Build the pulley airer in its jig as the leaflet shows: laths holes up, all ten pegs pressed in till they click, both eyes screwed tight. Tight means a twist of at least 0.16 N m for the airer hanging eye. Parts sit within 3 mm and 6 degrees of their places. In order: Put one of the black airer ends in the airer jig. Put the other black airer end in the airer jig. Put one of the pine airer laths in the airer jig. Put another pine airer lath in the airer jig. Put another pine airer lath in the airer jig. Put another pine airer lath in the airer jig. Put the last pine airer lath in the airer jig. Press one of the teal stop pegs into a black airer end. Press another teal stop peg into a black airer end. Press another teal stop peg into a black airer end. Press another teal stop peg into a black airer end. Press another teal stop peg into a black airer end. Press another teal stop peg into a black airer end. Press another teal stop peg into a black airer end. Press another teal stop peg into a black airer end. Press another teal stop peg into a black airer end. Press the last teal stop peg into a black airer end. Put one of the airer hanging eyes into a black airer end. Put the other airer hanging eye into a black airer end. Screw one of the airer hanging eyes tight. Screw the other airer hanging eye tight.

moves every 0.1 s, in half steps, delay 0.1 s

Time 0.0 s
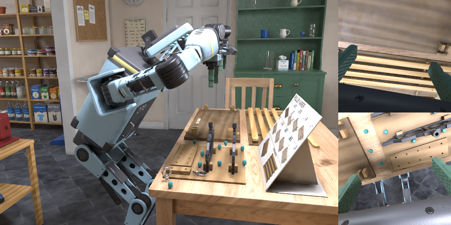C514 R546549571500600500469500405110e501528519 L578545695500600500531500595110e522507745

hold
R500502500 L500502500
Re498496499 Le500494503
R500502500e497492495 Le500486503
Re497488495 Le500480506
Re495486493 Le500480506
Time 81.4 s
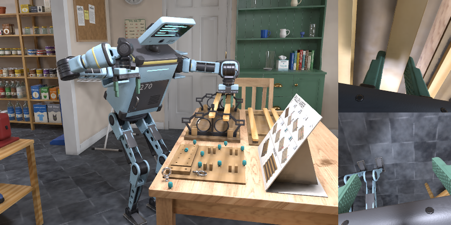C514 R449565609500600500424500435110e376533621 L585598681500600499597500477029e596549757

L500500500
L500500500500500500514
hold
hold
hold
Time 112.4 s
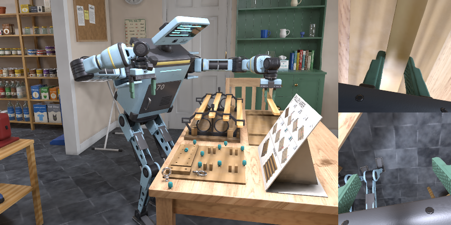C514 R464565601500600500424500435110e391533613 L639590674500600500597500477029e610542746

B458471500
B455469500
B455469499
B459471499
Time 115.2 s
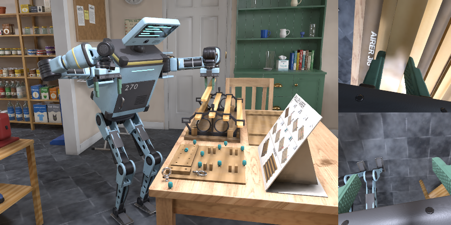C514 R426565611500600500424500435110e353534623 L557578708502600503597499477029e576540779

L428566541504500501500e498518517
L437574533e499526510
L448576521e499530502
L466562505
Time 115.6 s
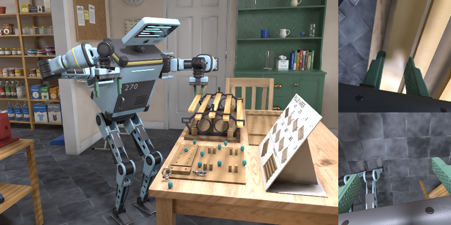C514 R426565611500600500424500435110e353534623 L543594715502600505597500477029e575545782

L482544493
L494524492
hold
hold
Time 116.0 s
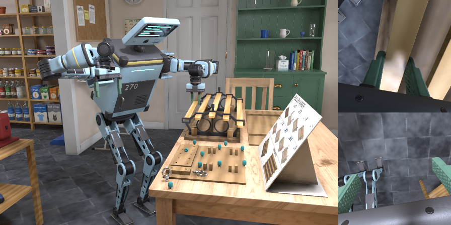C514 R426565611500600500424500435110e353533623 L541600714501600505597500477029e575548780

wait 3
L501500498
hold
hold
L500498500
hold
hold
L498500493
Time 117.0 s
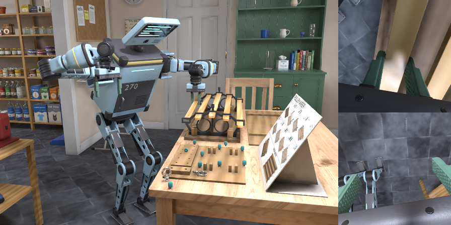C514 R426565611500600500424500435110e353533623 L541600714501600505597500477029e575548780

L495500485
L495502485
L498502487
L498500490
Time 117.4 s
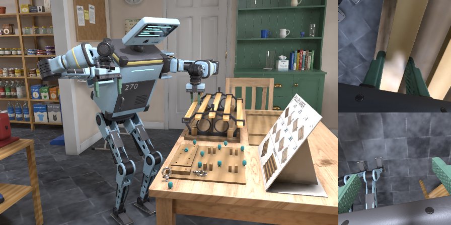C514 R426565610500600500424500435110e353533623 L541600711501600505597500477029e575548776

L498498490
L498498490
L498500493
L498500496
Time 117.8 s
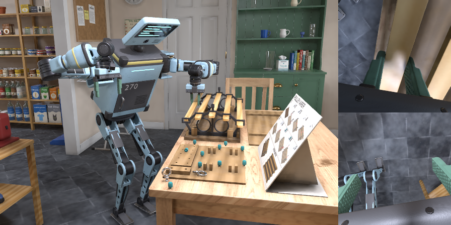C514 R426565611500600500424500435110e353533623 L540600709501600505597500477029e575549774

hold
hold
L496500480
L491502461
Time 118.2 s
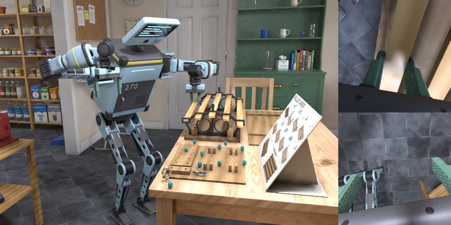C514 R426565611500600500424500435110e353533623 L540601708501600505597500477029e575549772

L486504440
L482504429
L482504423e486498422
L483504425
